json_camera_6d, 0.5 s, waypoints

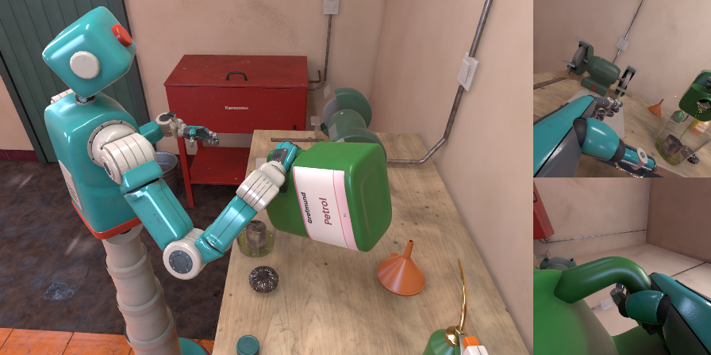R 63 -43 813, 61 7 79, 1 -100 8, 0, tips 24 43 67, 13 23 47, 4 22 47, -6 19 44, -14 19 44. L -188 -109 1142, 42 63 -65, -91 28 -31, 63, tips 10 8 81, 14 -69 82, 3 -70 83, -8 -70 80, -19 -69 68. Camera 1657, -1 -80 -60
{"right": {"position": [0.063, -0.043, 0.813], "rotation": [-0.795, 0.042, 0.604, 0.011, -0.996, 0.085], "gripper": 0.000, "thumb": [0.024, 0.043, 0.067], "index": [0.013, 0.023, 0.047], "middle": [0.004, 0.022, 0.047], "ring": [-0.006, 0.019, 0.044], "little": [-0.014, 0.019, 0.044]}, "left": {"position": [-0.188, -0.109, 1.142], "rotation": [0.018, -0.721, -0.693, -0.908, 0.279, -0.313], "gripper": 0.063, "thumb": [0.010, 0.008, 0.081], "index": [0.014, -0.069, 0.082], "middle": [0.003, -0.070, 0.083], "ring": [-0.008, -0.070, 0.080], "little": [-0.019, -0.069, 0.068]}}

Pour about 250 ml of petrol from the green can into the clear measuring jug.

{"right": {"position": [0.060, -0.045, 0.813], "rotation": [-0.783, 0.086, 0.616, -0.011, -0.992, 0.124], "gripper": 0.000, "thumb": [0.023, 0.047, 0.065], "index": [0.013, 0.030, 0.034], "middle": [0.003, 0.029, 0.038], "ring": [-0.008, 0.028, 0.036], "little": [-0.015, 0.027, 0.028]}, "left": {"position": [-0.188, -0.109, 1.142], "rotation": [0.016, -0.721, -0.693, -0.908, 0.280, -0.312], "gripper": 0.063, "thumb": [0.010, 0.008, 0.081], "index": [0.014, -0.069, 0.082], "middle": [0.003, -0.070, 0.083], "ring": [-0.008, -0.070, 0.080], "little": [-0.019, -0.069, 0.068]}}
